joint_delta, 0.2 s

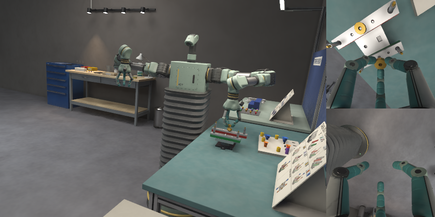R joints 122 88 -94 129 -127 143 -102, 284 -421 270, 0 0 -100, 1 -100 0, 63, tips 0 -39 147, 34 20 147, -34 20 147. L joints 102 64 -106 108 -118 101 98, 447 365 145, -1 0 -100, 7 100 0, 25, tips 0 20 146, 18 -10 146, -18 -10 146. Torso joints 408. Base. Camera 1818 453 513, -92 -33 -23, -36 93 7

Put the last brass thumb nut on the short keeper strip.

R500501500501500500500499t500499500i500500500m500500500 L460478510491492471582485t500491496i487507494m511507495 B500500500
